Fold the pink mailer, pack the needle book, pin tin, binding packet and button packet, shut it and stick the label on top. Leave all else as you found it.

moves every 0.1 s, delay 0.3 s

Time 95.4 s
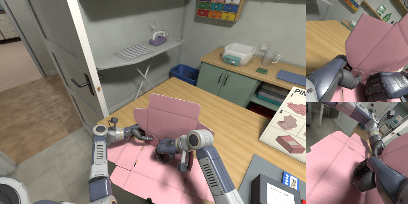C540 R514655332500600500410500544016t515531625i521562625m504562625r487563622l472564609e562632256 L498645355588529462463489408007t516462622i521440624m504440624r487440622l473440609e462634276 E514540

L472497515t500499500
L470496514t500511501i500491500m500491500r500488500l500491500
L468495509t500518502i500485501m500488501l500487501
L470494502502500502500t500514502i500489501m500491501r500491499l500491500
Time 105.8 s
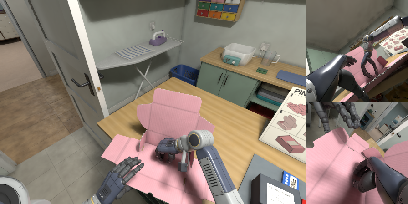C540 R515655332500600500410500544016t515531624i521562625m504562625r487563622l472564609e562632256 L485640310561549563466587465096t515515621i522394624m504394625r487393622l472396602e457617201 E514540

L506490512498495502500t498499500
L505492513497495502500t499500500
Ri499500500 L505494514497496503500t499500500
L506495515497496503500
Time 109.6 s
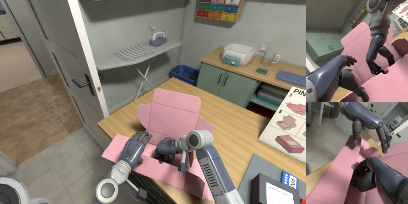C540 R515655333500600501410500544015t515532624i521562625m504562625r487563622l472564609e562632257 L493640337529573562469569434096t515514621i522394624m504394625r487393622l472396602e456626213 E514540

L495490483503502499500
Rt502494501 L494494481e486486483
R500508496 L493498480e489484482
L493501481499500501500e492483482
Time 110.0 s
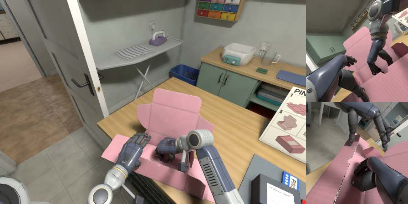C540 R515655333500600501410500544016t517532625i521562625m504562625r487563622l472564609e562632257 L491636330532569564469572438096t515516620i522394624m504394625r487393622l472396602e449622207 E514540

Rt502494501 L493504482497500501500t500498501e495483484
R500509496 L490505483494499502500t500497502
Rt501495501 L487504485493499504500t501496502
L485503487492499504500
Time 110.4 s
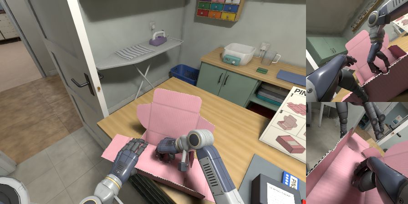C540 R515655332500600500410500544016t516531624i521562625m504562625r487563622l472564609e562632256 L488636322532571563468571437096t515516621i522394624m504394625r487393622l472396602e446614199 E514540

Rt501495502i501500500 L484504488490498504500
L484504489490497505500
Rt501496502 L485503489491498505500
L488502491493499503500
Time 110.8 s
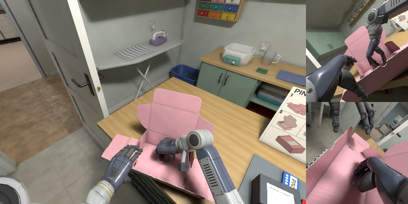C540 R515655332500600501410500544016t516531624i521562625m504562625r487563622l472564609e562632256 L481638316526580554466560428096t515512623i522394624m504394625r487393622l472396602e449609194 E514540

L491502494495499502500
R500509498
hold
Rt501495501 L500500500
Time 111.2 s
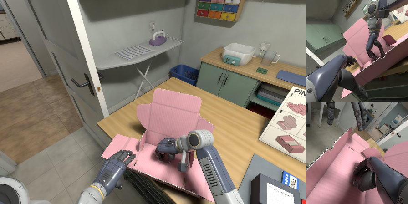C540 R515655332500600501410500544015t515532625i521562625m504562625r487563622l472564609e562632257 L475639312520587546464550421096t516512623i522394624m504394625r487393622l472396602e455606192 E514540

hold
hold
Rt501495501
hold
R501508497
hold
Rt501495501
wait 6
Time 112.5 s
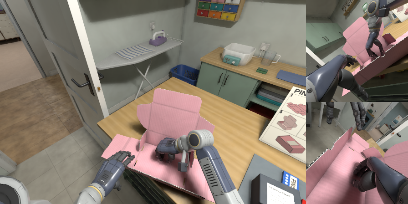C540 R515655332500600500410500544016t515531624i521562625m504562625r487563622l472564609e562632256 L475639311520587545464550421096t516512623i522394624m504394625r487393622l472396602e456606192 E514540

hold
Rt500494501
hold
hold
hold
R501508498
hold
hold
Rt501495501
hold
hold
hold
hold
Ri499500500
hold
Rt501496502i499500501
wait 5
Ri501501500
hold
hold
Rt500495501
hold
Ri500501499
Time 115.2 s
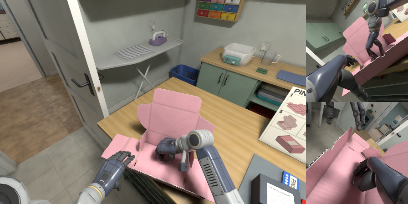C540 R515655332500600500410500544015t515532625i521562626m504562625r487563622l472564609e562632257 L475639311520587545464550421096t516512623i522394624m504394625r487393622l472396602e456606192 E514540

hold
hold
Ri500500501
hold
hold
Ri500499500
hold
hold
Ri499499499
hold
Rt499495500
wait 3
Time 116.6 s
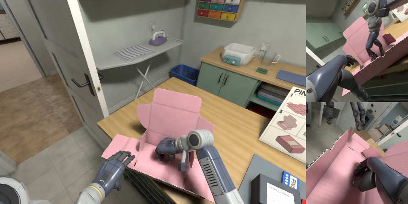C540 R515655332500600500410500544015t515531624i520561625m504562625r487563622l472564609e562632257 L475639311520587545464550421096t516512623i522394624m504394625r487393622l472396602e456606192 E514540

R501508498i501501501
Rt500496502
hold
Ri501502501
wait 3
Ri500502500
hold
Rt499496501
hold
R500509498
Rt499495501i499501500
R500508498
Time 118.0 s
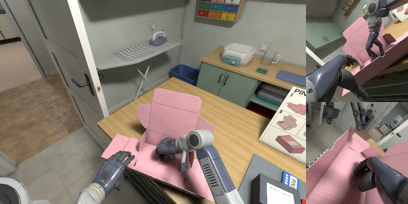C540 R514655332500600500410500544016t515532624i521563625m504562625r487563622l472564609e562632257 L475639311520587546464550421096t516512623i522394624m504394625r487393622l472396602e456606192 E514540

hold
hold
hold
Ri500500501
hold
Rt500496501
Rt500497501i501500500
Ri501501500
hold
Rt500498501
hold
hold
hold
hold
hold
Ri500499500
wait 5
Ri500499499
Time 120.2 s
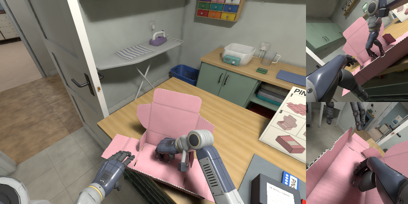C540 R515655332500600500410500544016t515532624i521562625m504562625r487563622l472564609e562632257 L475639311520587545464550421096t516512623i522394624m504394625r487393622l472396602e455606192 E514540

hold
hold
Rt501497501i500501500
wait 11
Rt500496500
hold
hold
Rt500496501
Ri500500501
R501508498t500497502
hold
hold
hold
hold
hold
hold
hold
Ri499501500
hold
R501507498t500495500i500502499m500501500l500501500 L500500500499500500500t500499501i499501501m500501500r500501500
R501501497500503501500 L498499500
R501493497500507502500t501493501i500503500m500502501r500502500l500503500 L496499500498500499500t499498501i500503501m500503500r500503500l500502501
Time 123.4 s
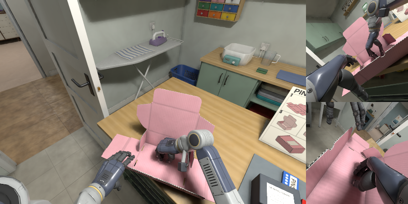C540 R515655332500600500410500544015t515532625i520562626m504562625r487563622l472564609e562632257 L475639311520587546464550421096t516512623i522394624m504394625r487393622l472396602e456606192 E514540

R502482496501511504500t501494501i500502500m500502500l500502500 L494499498497501498500
R502475494502513505500t500498500i500502500m500503500r500503500l500503500 L493498497497501498500t500497501i500504501m500504500r500503500l500503502
R501476491502514505500t500501499i500501500 L492498497496501498500t500495501i500504501m500501500
R501481490501515504500t500501499i500502500m500503500r500503500l500503500 L491499498496501497500t500491502i500506501m500501500r500504500l500503502
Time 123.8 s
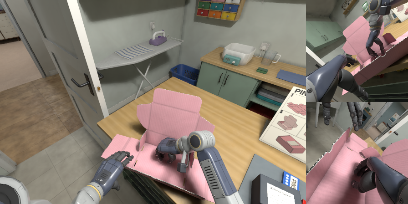C540 R515651331497600501415497552023t516526625i521565625m504564626r487564622l473567609e562633253 L473639311521588542465547419096t515510624i521397625m504396625r487396622l472398603e456607192 E514540

R501485490501516504500 L491499498496501497500t500499500i500501500
R501488489501516505500t499498500i500503500m500503500r500503500l500503500 L491499497496501497500t500496501i500502500m500503500r500505500l500503502
R501489488502515505500 L491499498496501498500t500500499i500501499m500504500r500502500
R501489487502515504500t500497500i500503500m500502500r500503500l500503500 L491499498495501498500t500498500i500504500m500505500r500504500l500503501
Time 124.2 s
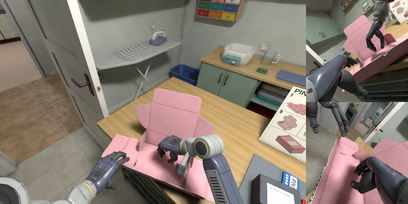C540 R515643327491599504430490571025t516527624i521567625m504567625r487567622l473570609e560635247 L470639310526589537465544417088t515503625i521402626m504398625r487400622l472400605e455610195 E514540

R501489487501515504500t500498500 L491499497495501497500t500499499m500505500l500502501
R501489488501515504500t500497500i500503500m500503500r500503500l500502500 L491499497496501497500t500498499i500504500m500505500r500504500
R501489488501515504500 L491499498496501498500t500497500m500505500r500503500l500502501
R501489487501515505500t500497500i500502500m500503500r500502500l500502500 L491499498496501498500t500496500i500504500m500505500r500504500l500503501
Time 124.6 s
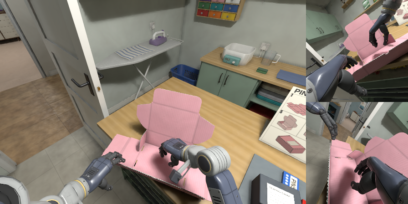C540 R516638323485598510449484585031t515524624i521570625m504569625r487571622l473573609e559637238 L466638309530591530466540415083t515502625i521405626m504403625r487404622l472404606e454615198 E514540

R500491486501515505500 L491499498496501498500i500501500m500501500l500504501
R500493485501515504500t500498500i500502500m500502500r500502500l500503500 L492500498496501498500t500493500i500503500m500501500r500504500l500504502
R500496484502516504500 L493501498497501498500t500496500i500503500m500503500
R501498482502516504500t500498500i500502500m500502500r500502500l500502500 L493501498497500498500i500502500m500502500r500504500l500503501
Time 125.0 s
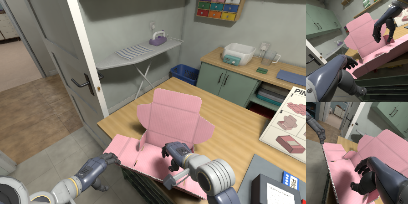C540 R516633317481597515472480594036t515521624i521572625m504573625r487573622l473575609e557638230 L462638308534591524466535413075t515498625i521409626m504409625r487408622l472407608e453619202 E514540

R500498480501515504500 L494503498497500498500t500498500i500503500m500504500
R500499480501515504500t500497500i500502500m500502500r500502500l500502500 L496504499498501498500i500501500m500501500r500504500l500503500
R501500481501515505500 L496505499498501499500t500493500i500504500m500502500
R500500481501515505500t500498500i500502500m500502500r500502500l500502500 L497507499t500496500i500504500m500505500r500503500l500502500
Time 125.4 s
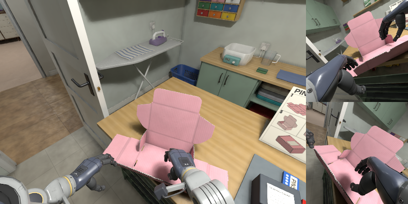C540 R516632310479595522497476597040t515520624i521574625m504575625r487575622l473577609e557638219 L459639308537591519466532412068t515494625i521412625m504411625r487413622l472411609e452621206 E514540

R500500481501515504500 L497509500499500500500i500502500m500502500
R500503484501514504500t500502500i500500501m501499500r500499500l500499500 L498509500499500499500t500499500i500503500m500503500r500502500l500502500
R499510490501511503500t500501500i500499500 L499509501t500498500i500501500m500501500
R498518496501508502500t500504500i500496500m500495500r500495500l499496500 L499510501t500493500i500504500m500502500r500502500l500503500
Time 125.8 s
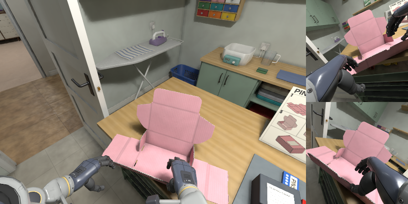C540 R516631302479593529521475595044t515517624i521576625m503577625r487577622l473579609e560636210 L458642307538591517466531411059t515489625i521416625m504415625r487416622l473413609e452622207 E514540

R497525502t501505500i500497500m500499500 L500511500t500499500i500501500m500501500
R497528507500501500500t501514498i500493499m500497499r500495500l500495500 L501510500t500495500i500504500m500502500r500502500
R497524508500501500500t500501500i500499500m500499500l500497500 L500508501t500502500i500501500m500503500
R498517506t501510498i500493499m500495499 L500505501t500497500i500502500m500501500
